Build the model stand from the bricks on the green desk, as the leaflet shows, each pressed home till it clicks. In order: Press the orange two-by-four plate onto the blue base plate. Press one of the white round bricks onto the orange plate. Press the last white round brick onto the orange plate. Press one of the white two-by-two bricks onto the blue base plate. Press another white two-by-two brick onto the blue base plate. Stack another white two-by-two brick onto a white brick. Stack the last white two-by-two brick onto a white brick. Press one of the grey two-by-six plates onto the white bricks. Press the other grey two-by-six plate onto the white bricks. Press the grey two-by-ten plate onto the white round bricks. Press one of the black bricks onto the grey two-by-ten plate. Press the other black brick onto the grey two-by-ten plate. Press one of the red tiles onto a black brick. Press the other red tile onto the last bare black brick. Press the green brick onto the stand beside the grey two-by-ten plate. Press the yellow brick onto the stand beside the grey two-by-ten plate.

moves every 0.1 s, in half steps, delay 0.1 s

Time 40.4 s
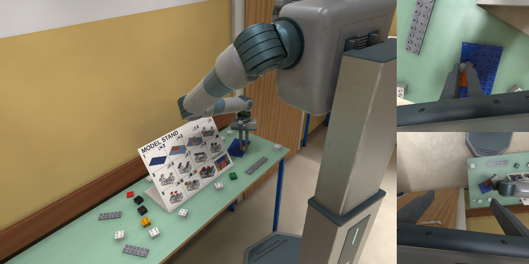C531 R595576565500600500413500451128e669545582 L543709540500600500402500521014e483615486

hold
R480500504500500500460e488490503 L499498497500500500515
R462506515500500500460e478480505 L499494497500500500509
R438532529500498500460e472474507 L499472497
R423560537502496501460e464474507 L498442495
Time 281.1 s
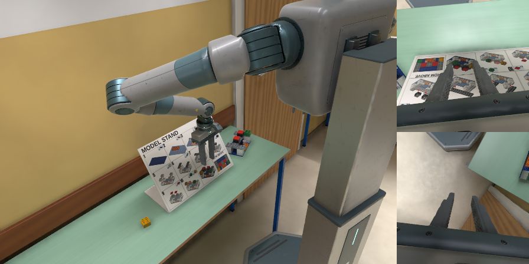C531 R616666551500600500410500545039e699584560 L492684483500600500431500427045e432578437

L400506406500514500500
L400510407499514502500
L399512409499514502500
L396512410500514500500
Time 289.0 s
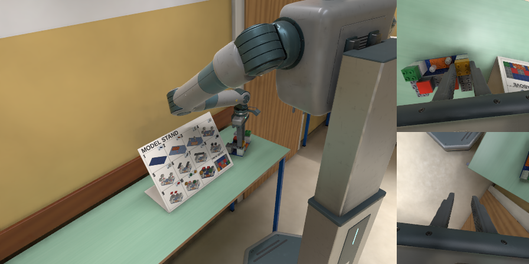C531 R616666552500600500410500545039e699584560 L539697534501600500455500411030e473608485

hold
L499500497
L499500497500498500500
hold
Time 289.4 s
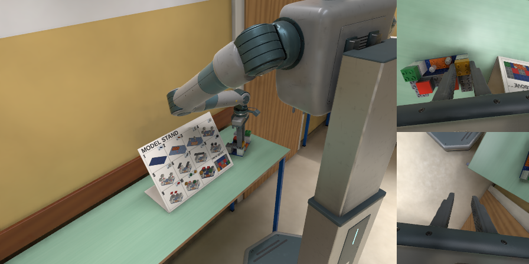C531 R616666552500600500410500544039e699584560 L539698535501600500455501411030e473608485

hold
L496500498
L496504498
L496506500
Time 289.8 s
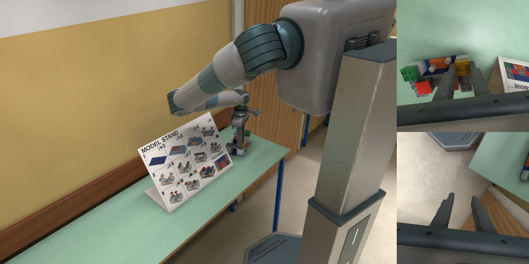C531 R616666552500600500410500545039e699584560 L538698535501600500456500410030e473608485

L496504498
L498502499
L499504497
L499506497
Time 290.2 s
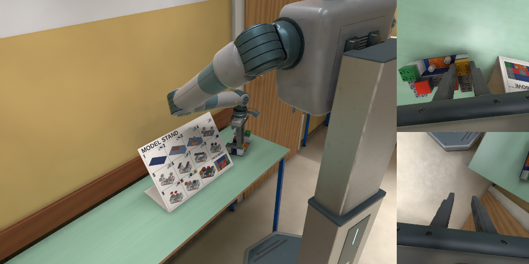C531 R616666552500600500410500545039e699584560 L538699535501600500456500410030e473608485

L501510498
L501512498
L501516498
L499516497
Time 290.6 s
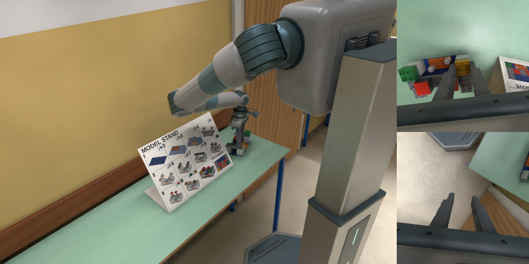C531 R616666551500600500410500544039e699584560 L538700535500600500456500410030e473608485

hold
L499504497
L499500497
L499498497
hold
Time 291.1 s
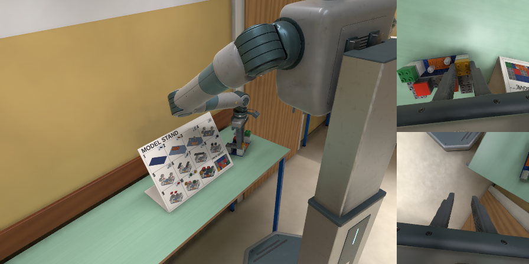C531 R616666552500600500410500545039e699584560 L538700535500600500456500410030e474609485

hold
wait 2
L497498497
L496498494
hold
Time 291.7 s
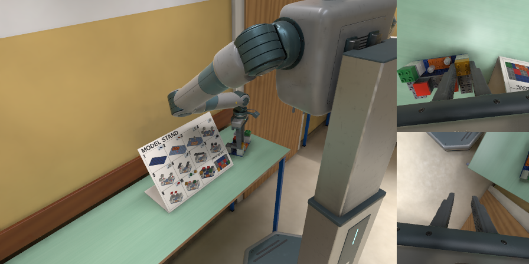C531 R616666552500600500410500545039e699584560 L538700535500600500456500410030e473609485

hold
hold
hold
L501498498500500500514
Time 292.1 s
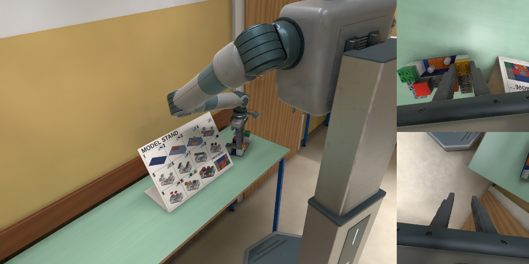C531 R616666552500600500410500545039e699584560 L537700534500600500456500410030e473609484

L501498498500500500509
hold
hold
L499486497
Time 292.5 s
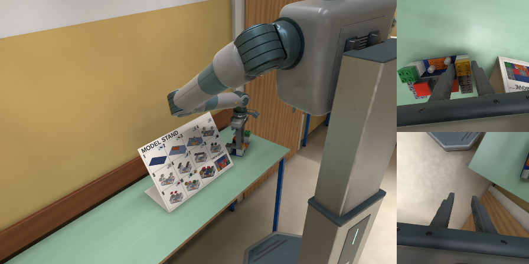C531 R616666552500600500410500545039e699584560 L538700534500600500456500410039e473609484

L499466497
L496438494
L492414483
L488402468500500500537
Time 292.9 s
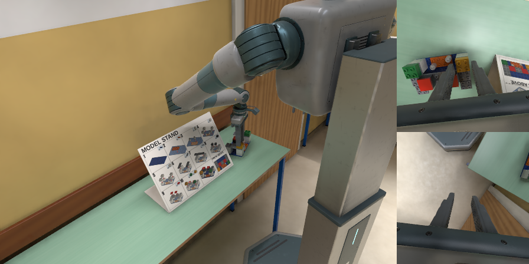C531 R616666552500600500410500545039e699584560 L537694534500600500456500410039e471607485

L480400449
L475406431
L465414418
L463424408
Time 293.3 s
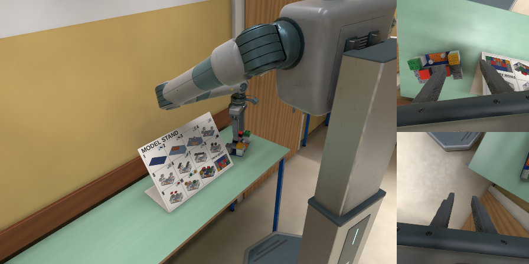C531 R616666552500600500410500544039e699584560 L534677526500600501456501410076e463599482

L461436403
L464456406
L470478418
L478492439
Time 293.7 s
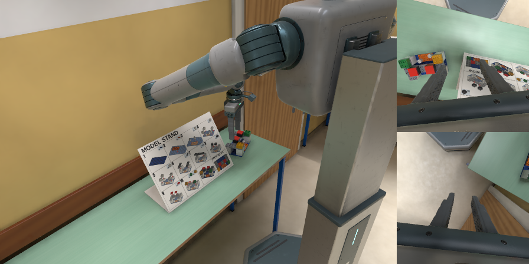C531 R616666552500600500410500544039e699584560 L527667510500600501456501410076e453594473

hold
hold
L500500496
hold
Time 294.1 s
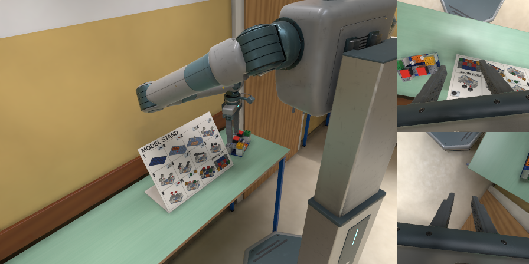C531 R616666552500600500410500545039e699584560 L525666505500600500456500410076e449593468

hold
hold
hold
hold
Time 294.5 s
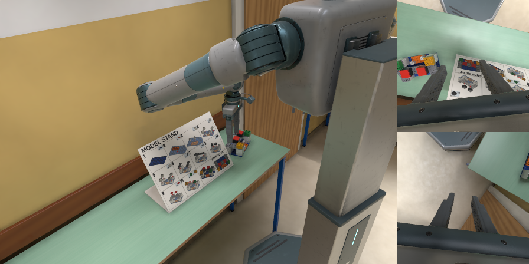C531 R616666552500600500410500545039e699584560 L525667505500600500456500410076e449593468

hold
hold
hold
hold
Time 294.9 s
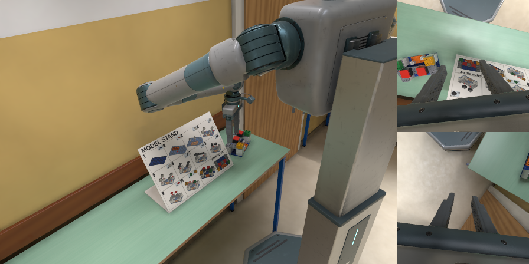C531 R616666552500600500410500545039e699584560 L525667505500600500456500410076e449593468

done
